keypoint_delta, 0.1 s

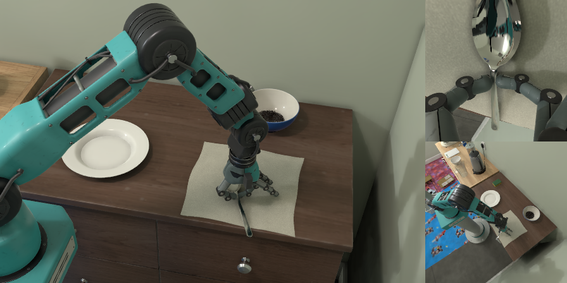R 89 951 869, -1 100 1, 96 1 29, 2, tips 0 -11 108, 19 86 108, 0 6 110, -19 86 108. Camera 962, 2 67 75, 100 -3 0

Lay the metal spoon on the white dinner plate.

R500500500504501501496500499t500501497i500496503m500496496r500496503
